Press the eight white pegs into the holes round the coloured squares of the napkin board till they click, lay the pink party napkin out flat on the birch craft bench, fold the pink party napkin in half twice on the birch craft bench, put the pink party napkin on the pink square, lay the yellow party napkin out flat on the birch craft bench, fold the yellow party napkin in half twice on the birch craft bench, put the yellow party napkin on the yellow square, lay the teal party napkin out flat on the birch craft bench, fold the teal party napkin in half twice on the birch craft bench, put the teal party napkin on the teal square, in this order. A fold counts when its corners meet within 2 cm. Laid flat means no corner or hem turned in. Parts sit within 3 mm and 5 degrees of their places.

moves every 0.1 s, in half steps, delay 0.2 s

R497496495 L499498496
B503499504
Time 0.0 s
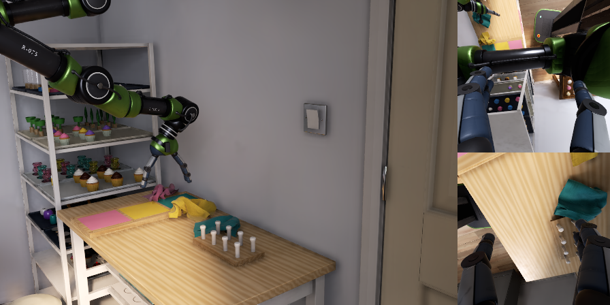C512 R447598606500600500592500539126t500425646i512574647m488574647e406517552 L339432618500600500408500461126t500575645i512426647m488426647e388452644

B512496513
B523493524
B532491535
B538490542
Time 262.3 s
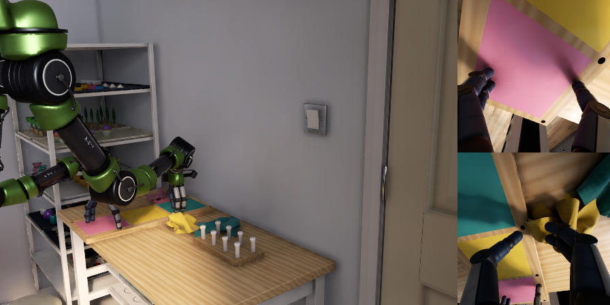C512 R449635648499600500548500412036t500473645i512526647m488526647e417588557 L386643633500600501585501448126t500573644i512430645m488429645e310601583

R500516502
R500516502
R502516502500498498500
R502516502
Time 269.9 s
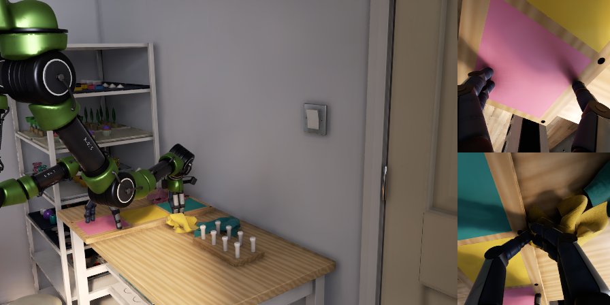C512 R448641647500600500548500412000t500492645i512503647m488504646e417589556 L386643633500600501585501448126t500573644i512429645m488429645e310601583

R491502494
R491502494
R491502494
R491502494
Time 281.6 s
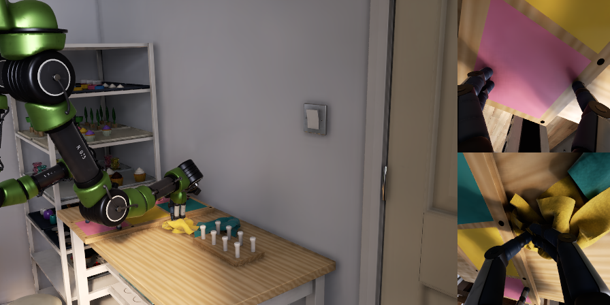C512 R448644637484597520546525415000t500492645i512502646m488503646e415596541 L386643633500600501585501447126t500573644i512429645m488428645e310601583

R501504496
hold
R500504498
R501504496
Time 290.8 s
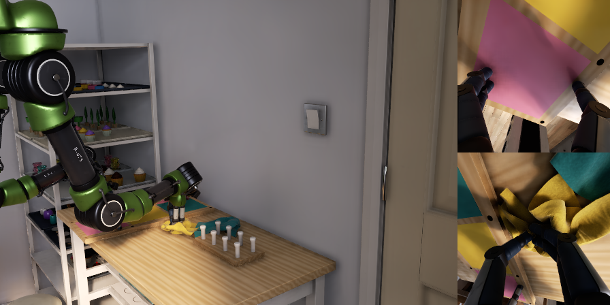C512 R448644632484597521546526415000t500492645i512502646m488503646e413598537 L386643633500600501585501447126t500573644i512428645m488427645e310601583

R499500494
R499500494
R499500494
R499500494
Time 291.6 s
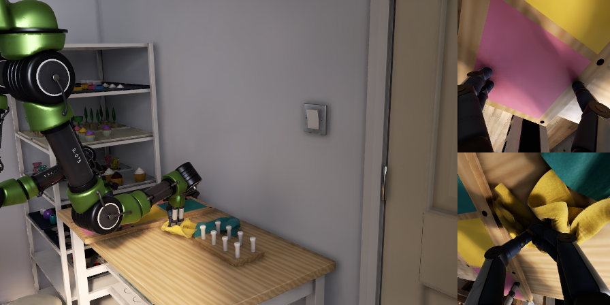C512 R448644629484597521546526415000t500492645i512502646m488503646e411599535 L386643633500600501585501447126t500573644i512428645m488427645e310601583

R498502491
R497502493
R497504493
R499504494
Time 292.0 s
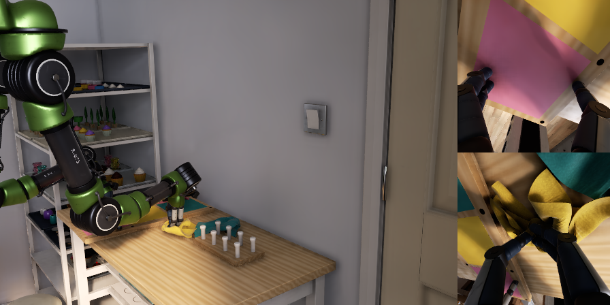C512 R447644627484597521546526415000t500492645i512502646m488503646e411599534 L386643633500600501585501447126t500573644i512428645m488427645e310601583

R499502494
R497502493
R495502493
R495502493
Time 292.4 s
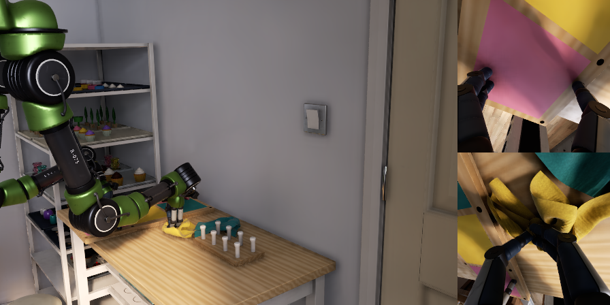C512 R447644626484597521546526415000t500492645i512502646m488503646e410600533 L386643633500600501585501447126t500573644i512428645m488427645e310601583

R497502493
R498502491
R498502491
R497502493
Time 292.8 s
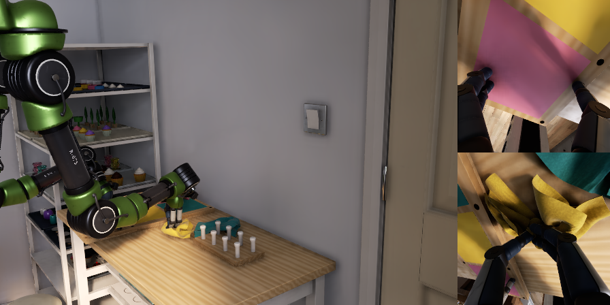C512 R446644624484597521546526415000t500492645i512502646m488503646e409600531 L386643633500600501585501447126t500573644i512428645m488427645e310601583

R497502493
R498502491
R498502491
R498502491
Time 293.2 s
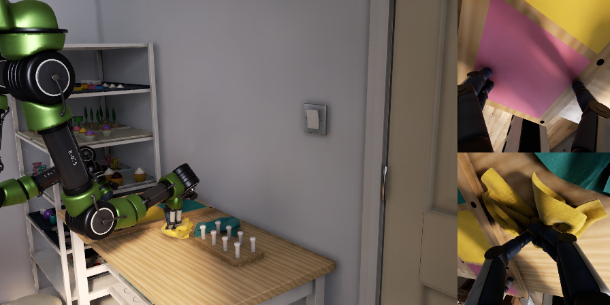C512 R446644623484597521546526415000t500492645i512502646m488503646e409600530 L386643633500600501585501447126t500573644i512428645m488427644e310601583

R498502491
R498502489
R496502489
R496502489
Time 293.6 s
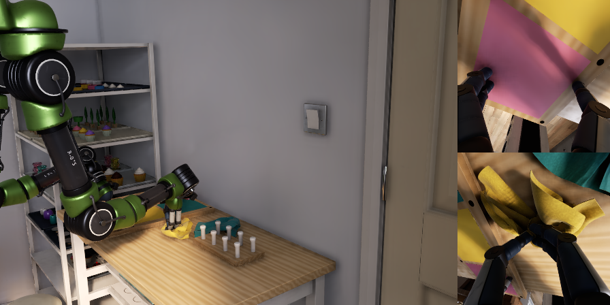C512 R446644622485597521545526415000t500492645i512502646m488503647e408601529 L386643633500600501585501447126t500573644i512428645m488427644e310601583

R496502489
R496502489
R494502487
R493502484
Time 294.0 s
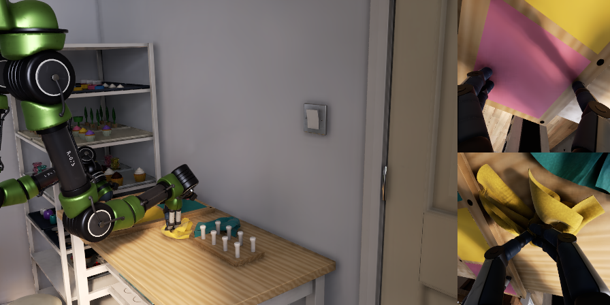C512 R446644621485596522545526415000t500492645i512502646m488503647e407601528 L386643633500600501585501447126t500573644i512428645m488427645e310601583

R493502484
R495502485
R495502485
R495502485 L497532504
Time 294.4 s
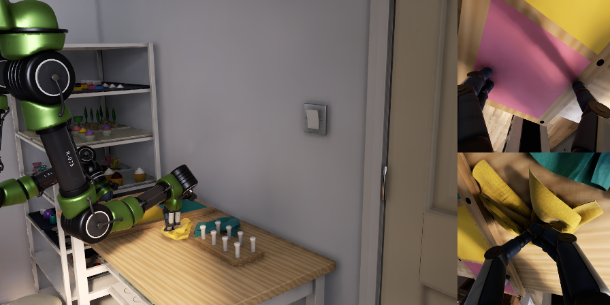C512 R446643619485596522545526415000t500492645i512502646m488503647e406601527 L386643633500600501585501447126t500573644i512428645m488427645e310601583

R495502485
R494504487
R496504489
hold
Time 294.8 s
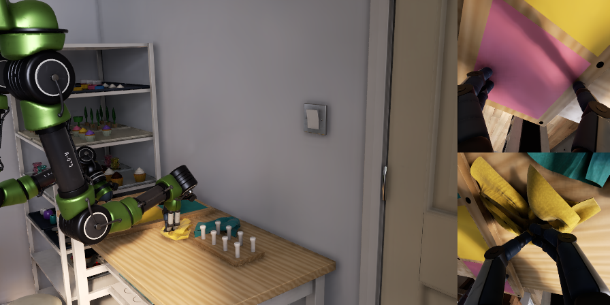C512 R446643618485596522545526415000t500492645i512502646m488503647e406602526 L386643633500600501585501447126t500574644i512428645m488427645e309601583

hold
hold
hold
hold
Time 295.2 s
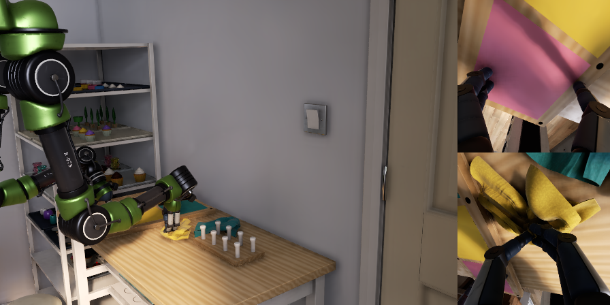C512 R446644617485596522545526415000t500492645i512502646m488503647e405602526 L386643633500600501585501447126t500574643i512428645m488427645e309601583

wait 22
R496502497
hold
hold
hold
hold
hold
hold
hold
hold
hold
hold
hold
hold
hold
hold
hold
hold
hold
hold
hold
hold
R500500510
R502496521
R502496523
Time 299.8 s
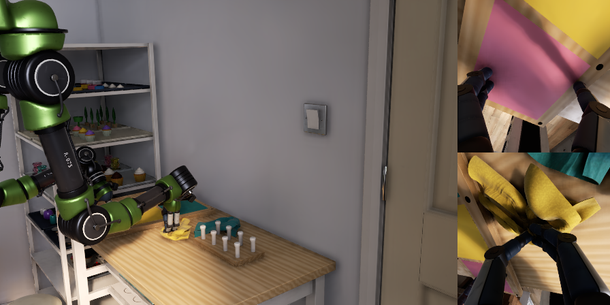C512 R445644617485597521545526415000t500492645i512502646m488503647e405602526 L386643633500600501585501447126t500575643i512428645m488427644e309601583

hold
hold
hold
hold
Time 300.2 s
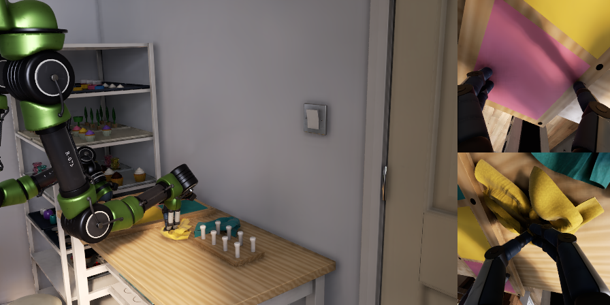C512 R445643619484597521546526415000t500492645i512502646m488503646e407601528 L386643633500600501585501447126t500574643i512428645m488427644e309601583

hold
hold
R501502504
hold
hold
R501502504
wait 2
Rt500528482i500480487m500479487
Rt500509493i500498495m500498495
Rt500485500i500520500m500517500
Rt500476501i500527501m500524500
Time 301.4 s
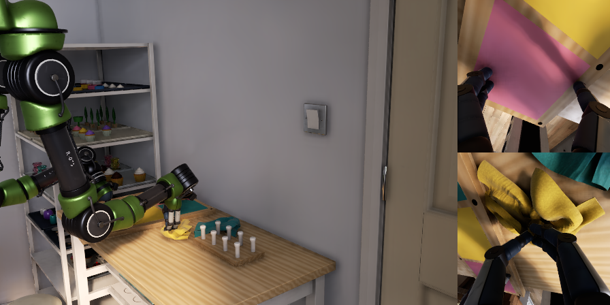C512 R446643620484597521546526415000t500492645i512502646m488503646e407601528 L386643633500600501585501447126t500575643i512428645m488427644e309601583

Rt500472502i500529501m500529501
Rt500484501i500518501m500518501
Rt500495500i500507500m500508500
Rm500502500
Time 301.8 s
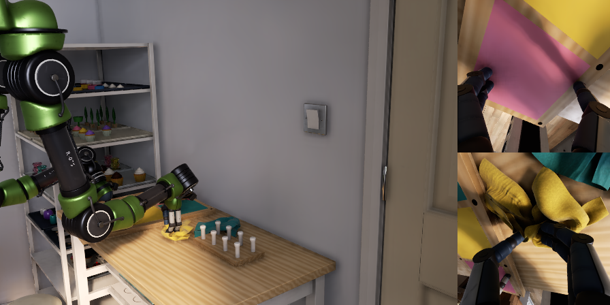C512 R446643620484597521546526415033t500473645i512524646m488523646e407601528 L386643633500600501585501447126t500575643i512428645m488427644e309601583

Ri500499500m500499500
Rt500506499i500495499m500495499
Rt500511498i500491499m500491499
Rt500511498i500491499m500491499
Rt500507499m500495500
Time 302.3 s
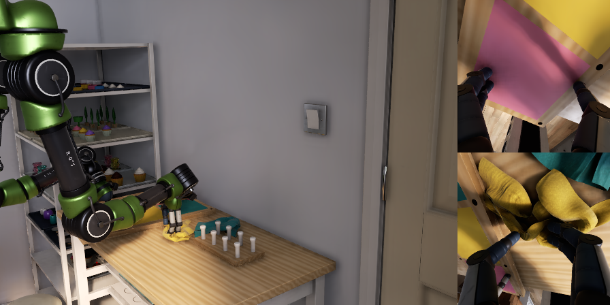C512 R446643620484597521546526415041t500470645i512529646m488528646e407601528 L386643633500600501585501447126t500574643i512428644m488427644e309601583

Rm500497500
Rt500500501
Rt500499501
Ri500500501m500500501
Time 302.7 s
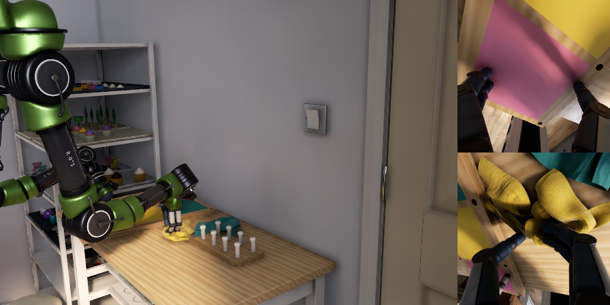C512 R446643620484597521546526415026t500479644i512522645m488521645e407601528 L386643633500600501585501448126t500574643i512428644m488427644e309601583

Rt500499501
Rt500499501
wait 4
R501488504
R503476505
R505460507
R505450507t500496500i500504500m500505500
